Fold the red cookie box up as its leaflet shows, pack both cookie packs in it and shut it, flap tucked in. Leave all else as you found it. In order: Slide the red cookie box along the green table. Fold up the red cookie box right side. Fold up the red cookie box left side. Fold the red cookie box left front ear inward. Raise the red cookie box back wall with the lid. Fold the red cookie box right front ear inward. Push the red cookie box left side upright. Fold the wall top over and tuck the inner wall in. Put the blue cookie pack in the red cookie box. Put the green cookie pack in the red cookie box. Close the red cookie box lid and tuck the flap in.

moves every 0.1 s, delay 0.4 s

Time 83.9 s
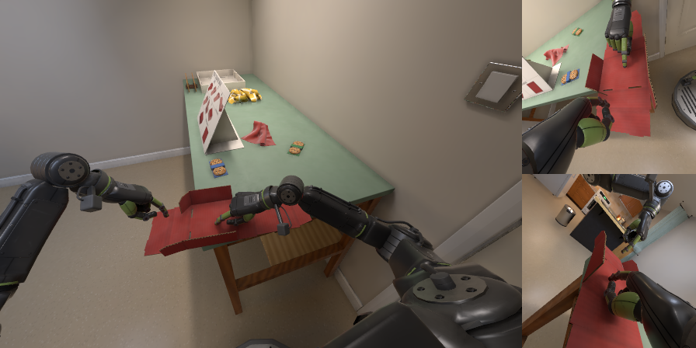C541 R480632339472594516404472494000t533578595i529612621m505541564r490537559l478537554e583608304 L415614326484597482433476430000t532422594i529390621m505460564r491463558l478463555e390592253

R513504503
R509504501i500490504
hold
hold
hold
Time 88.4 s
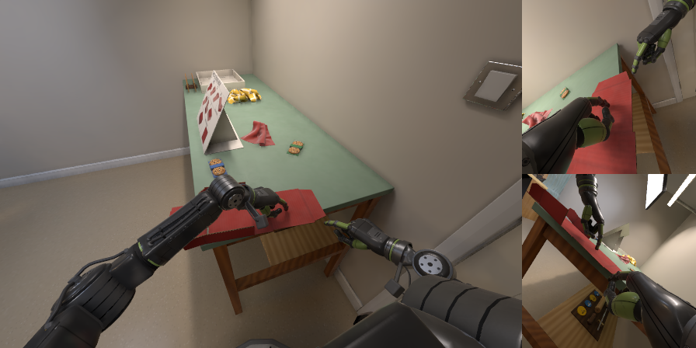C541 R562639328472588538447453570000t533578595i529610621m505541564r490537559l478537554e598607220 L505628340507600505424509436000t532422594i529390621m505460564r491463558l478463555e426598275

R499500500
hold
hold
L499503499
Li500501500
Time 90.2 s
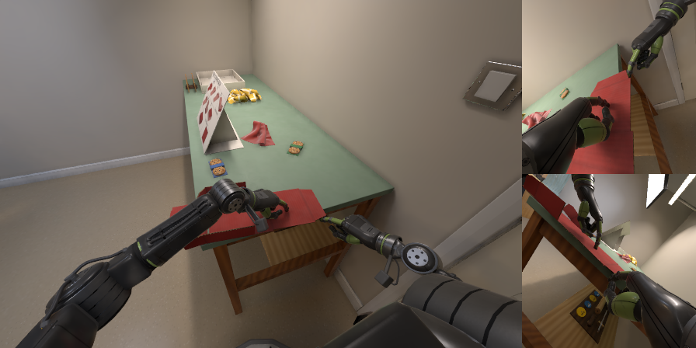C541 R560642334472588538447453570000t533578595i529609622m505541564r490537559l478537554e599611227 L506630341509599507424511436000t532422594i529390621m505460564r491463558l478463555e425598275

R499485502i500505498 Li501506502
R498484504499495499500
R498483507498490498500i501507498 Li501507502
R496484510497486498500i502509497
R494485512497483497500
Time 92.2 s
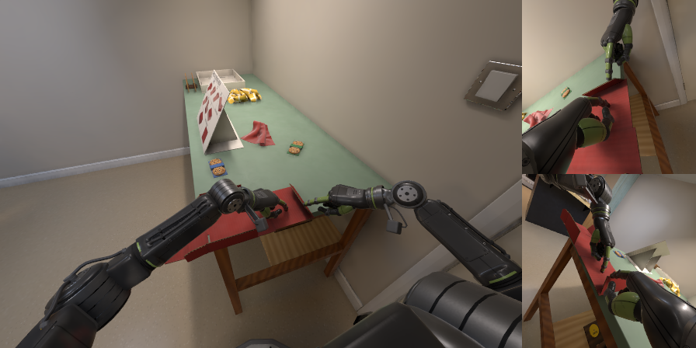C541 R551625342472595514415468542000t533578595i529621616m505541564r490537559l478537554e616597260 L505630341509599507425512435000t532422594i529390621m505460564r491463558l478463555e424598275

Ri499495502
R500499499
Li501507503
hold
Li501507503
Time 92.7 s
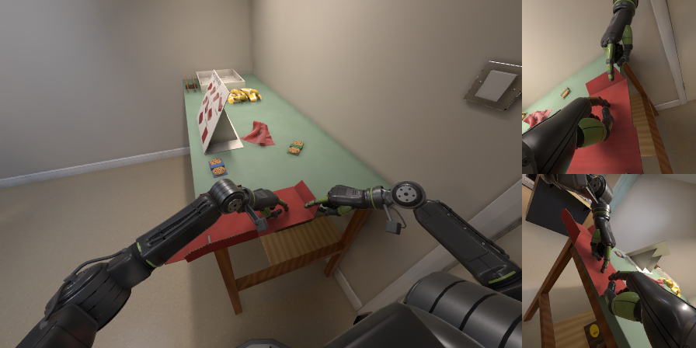C541 R551626342472595514415469542000t533578595i529612621m505541564r490537559l478537554e616597260 L505630341509599507424512436000t532422594i530390621m505460564r491463558l478463555e425598275

R500499499
Li501507502
R501496497500499500500 L499503497
R504491493 L499497497
R506488490501498500500 L498490497i500506502
R507488487501498501500 L498483498
R506492484501499502500 L494477497i499498500
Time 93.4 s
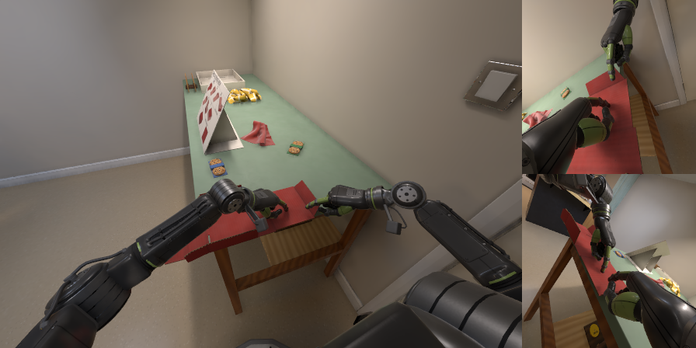C541 R551626342472595514415469542000t533578595i529610622m505541564r490537559l478537554e616597260 L505630341509599507424512436000t532422594i529391622m505460564r491463558l478463555e425598275

R502498482501501503500 L489474493500501501500i499495498
R496504480501504504500 L481473488501501501500i499495498
R491508478502506504500 L473473484501501501500
R488510478503507505500 L467476482501502501500i500498499
R486510481503507505500 L466482482501503501500
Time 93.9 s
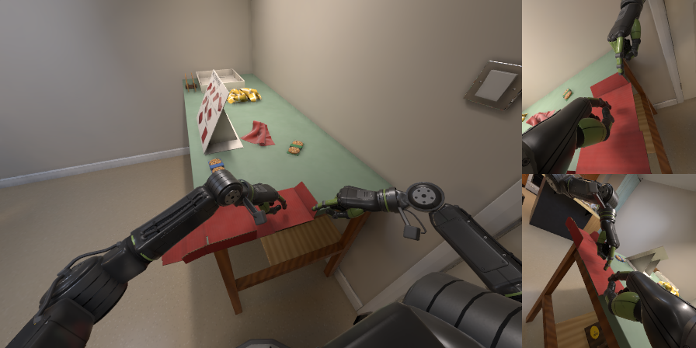C541 R554621335469594515415466539000t533578595i529610622m505541564r490537559l478537554e615598253 L503622339507600506423509436000t532422594i529395623m505460564r491463558l478463555e423594276

R485511485503507505500 L468490483501503501500
R484512489503507504500 L469497487502503501500
R482513490503507504500 L469502489502504500500
R480513490503507504500 L469504489503505499500
R480514491503507504500 L469505490503506499500
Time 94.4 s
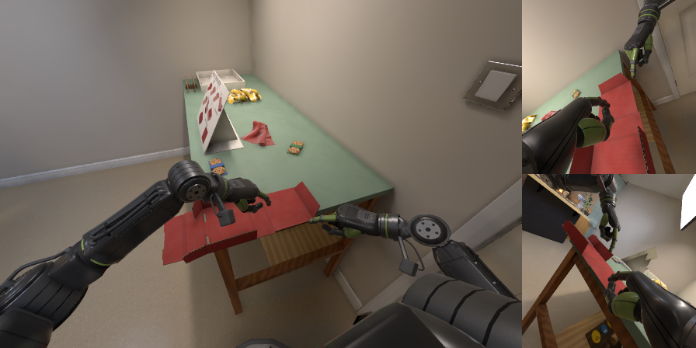C541 R549626325463590523423457547000t533578595i529610622m505541564r490537559l478537554e608605236 L488610331506599508421510439000t532422594i529390621m505460564r491463558l478463555e410590272

R480514491503507504500 L470506491503506499500
R482514493503506503500 L473507493504505499500
R485512494502503502500 L477507494504505498500
R487510496501502501500 L480509494503505498500
R488509499 L483513495503504498500
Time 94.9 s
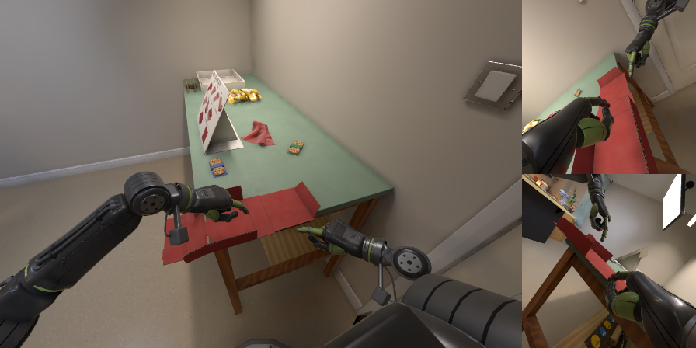C541 R539634320460586533434448555000t533578595i529610622m505541564r490537559l478537554e597611223 L472612326507599513416513447000t532422594i529390621m505460564r491463558l478463555e397592261

R488508502 L484517496503504498500
R489507504 L486520497503504497500
R491505504 L489520497503503497500
R493504503 L492519497502503499500
R496502502 L495516498501502500500
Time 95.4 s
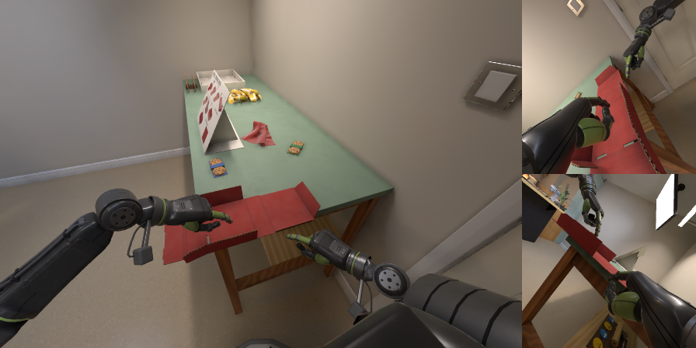C541 R532640319460584537438445557000t533578595i529610622m505541564r490537559l478537554e587615217 L461617323511598519413519455000t532422594i529390621m505460564r491463558l478463555e389596249

L498513500e499502496
R500500500 L499511500
L499509500
L500508499
L500506500
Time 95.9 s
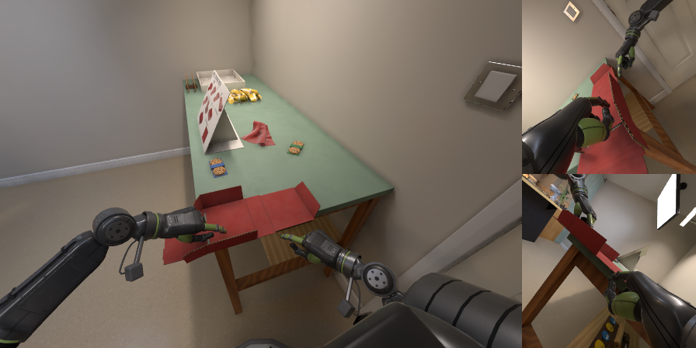C541 R527643320460584537438445557000t533578595i529610622m505541564r490537559l478537554e585618219 L456628322516596523411524461000t532422594i529390621m505460564r491463558l478463555e388600241

L500505500500500500500
L500504500i500502501
hold
hold
Li501503502
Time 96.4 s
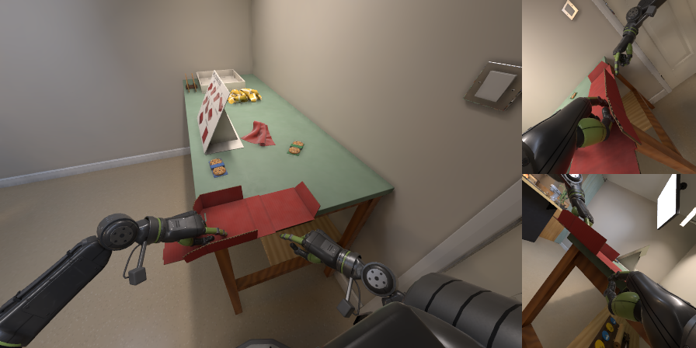C541 R527643321460584537438445557000t533578595i529610622m505541564r490537559l478537554e585618220 L456632322517596523411525461000t532422594i529388620m505460564r491463558l478463555e388601240

hold
Li501504502
R500500501 Li500503501
hold
Li500503501
Li500504502
Li500505502
R498500503
R493500507 L500504500i501504501
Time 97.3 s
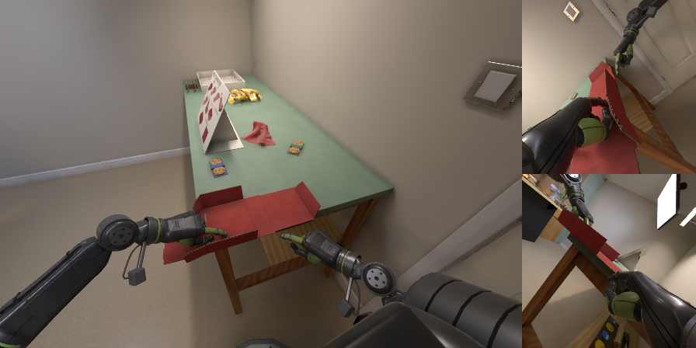C541 R527643321460584537438445557000t533578595i529610622m505541564r490537559l478537554e585618220 L456632322518596523411526462000t532422594i529389621m505460564r491463558l478463555e388602240

R488500509 L500505500
R487499511500501500500 Li500505502
R490497509 L499505499i500505502
R494494504 Li500506502
R497489501
R499484499500499500500
R500482500500498500500i500502499 Li501507503
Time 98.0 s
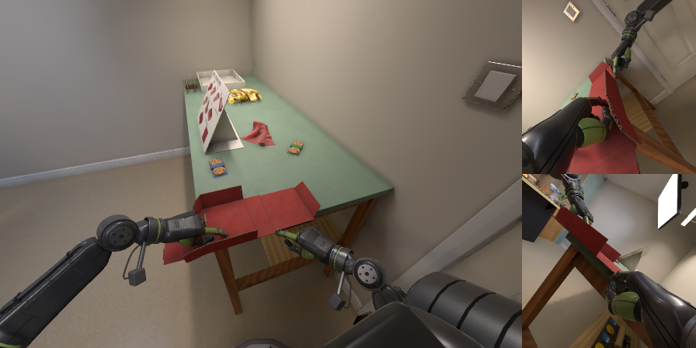C541 R523643324460584537439445557000t533578595i529610622m505541564r490537559l478537554e582622224 L456632322518596524411526462000t532422594i529389621m505460564r491463558l478463555e388602240

R499482500500497500500 Li501508503
R498483501499497500500
R497484501498495499500i501505498 L500505499
R496486501498493497500i501506497 Li502509503
R495487502497491495500i502507497
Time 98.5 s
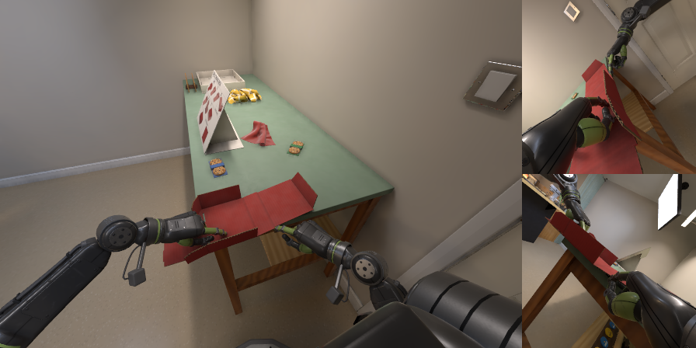C541 R522637325460584537438446556000t533578595i528607623m505541564r490537559l478537554e582623226 L456632322518596524412526461000t532422594i528388621m505460564r491463558l478463555e388602240

R495487503495490494500e514501538
R494488503495489493500i502508497
R494489503496489493500i502508497 Li502509503
R493490504496488493500
R493491505496488492500
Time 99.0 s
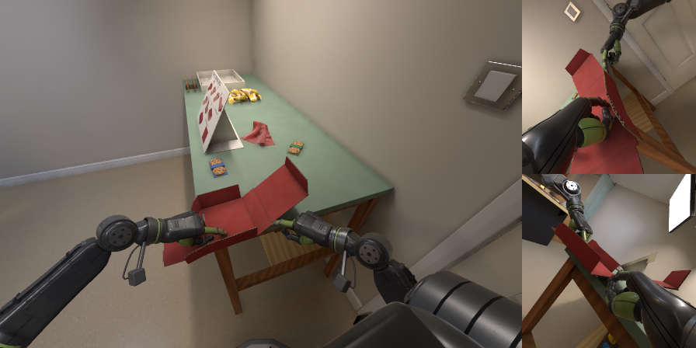C541 R520630325461587529429451551000t533578595i528606622m505541564r490537559l478537554e588624237 L456632322518595524412526461000t532422594i528389621m505460564r491463558l478463555e388602240

R492491505497487492500
R492492504497487492500
R492493504497488493500
R494494503498490494500
R496496502499493496500i501503499
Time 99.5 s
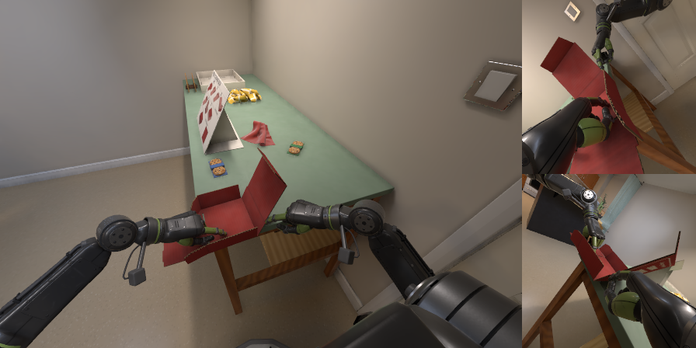C541 R517624327469594514414466537000t533578595i529611621m505541564r490537559l478537554e595621260 L456632322518595524412526461000t532422594i529390621m505460564r491463558l478463555e388602239

R497497501499496497500i501502499
Ri501502500
R499499499
Ri501502500
Ri502503499 Li501509502
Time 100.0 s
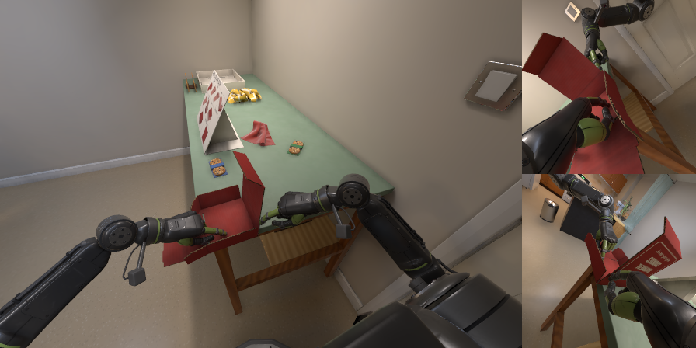C541 R515621328479598505405478520000t533578595i529612620m505541564r490537559l478537554e597615279 L456632322518595524412527461000t532422594i529390621m505460564r491463558l478463555e388602239

R499499501500499500500i502504498 L499505498
R498499504498497499500i502503498 L498505500
R496498509495494498500i501502499 L497505503i501509503
R494497514492491497500i501503498 L496505506i500510503
R494497516491490496500i500503498 L495505509
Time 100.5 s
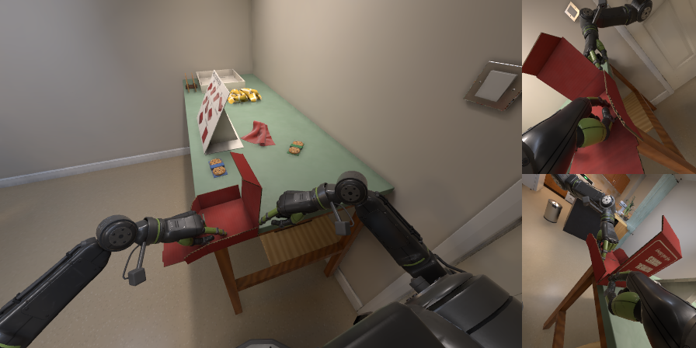C541 R515621328480598504404479519000t533578595i529611622m505541564r490537559l478537554e596614281 L456632322518595524412527461000t532422594i529390621m505460564r491463558l478463555e388602239

R494498517490490496500 L495505510
R494498515491491497500i500502499 L495505509i497510504
R496498510494493498500i500502499 L496505507i497509504
R498498505497496498500i500502499 L497505504i496510504
R499498502499498499500 Li496509503
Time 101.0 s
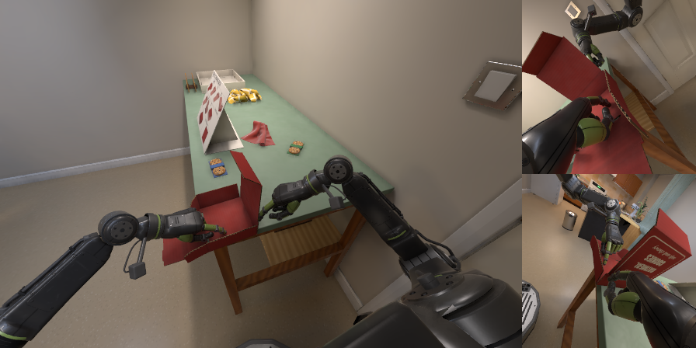C541 R513620334485598489401486507000t533578595i530610621m505541564r490537559l478537554e592611293 L455632325519595523411527462000t532422594i532391621m505460564r491463558l478463555e389602242

R499499500i500502500
Ri500501500 Li496508503
Ri500502500 Li495508503
Ri501502499
R497498500500498499500 Li494507502
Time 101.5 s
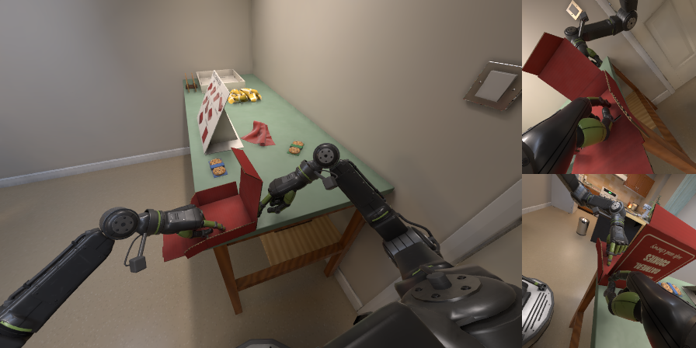C541 R512620338490597479401490499000t533578595i529610621m505541564r490537559l478537554e586608302 L454631327519595523411527462000t532422594i532391622m505460564r491463558l478463555e390601243

R494497501500495497500
R491496500500493495500 Li495507502
R490497499500492495500
R489498498501494495500
R489499498501496496500 Li496506502
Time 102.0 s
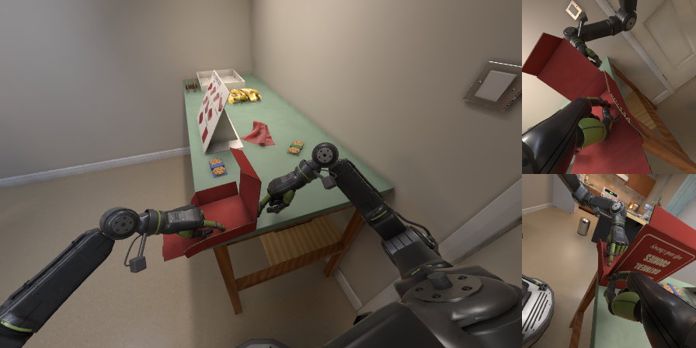C541 R511620338492597479400491497000t533578595i528609622m505541564r490537559l478537554e585608303 L454631327519595523411527462000t532422594i529391622m505460564r491463558l478463555e390601243

R489500498500497496500i502504499
R489500498500497496500 Li497506502
R491500498501498497500
R494500498i501505498
R496500498500499499500i501505498 Li498506502
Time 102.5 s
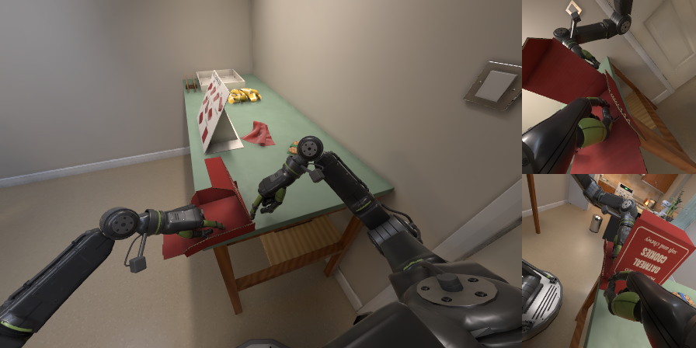C541 R506619338502598479401499486000t533578595i528609622m505541564r490537559l478537554e578606310 L454632327518595523411526462000t532422594i528391622m505460564r491463558l478463555e390601243

hold
Li498505502
Ri502506497
Ri502507497 Li499505502
R497502498500500499500i502508496
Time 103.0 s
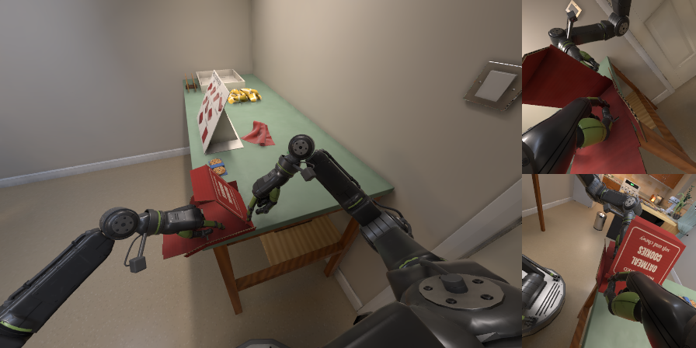C541 R504619338506598480401503483000t533578595i528607623m505541564r490537559l478537554e574605312 L454632327518595523411526462000t532422594i528391622m505460564r491463558l478463555e390601243

R495502498501499498500i502509496 L499505500i499505502
R492503497501498497500i502510496
R490505496501498495500i501511496e493497505
R490506495500498495500
R491508495500499496500i501514495e497496505 Li499504501
R493508496500499496500i502516494
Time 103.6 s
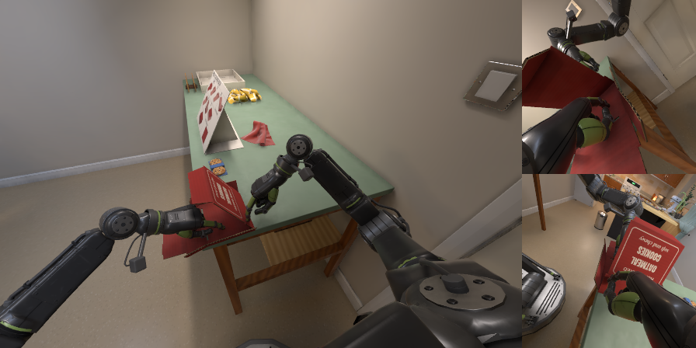C541 R503619338508598481402504482000t533578595i529606622m505541564r490537559l478537554e573605313 L454632328518595524411526462000t532422594i528391622m505460564r491463558l478463555e389601243

Li499503501
R495509496i502519493
Ri502520492 Li499502501
Ri501521492
Ri501522491
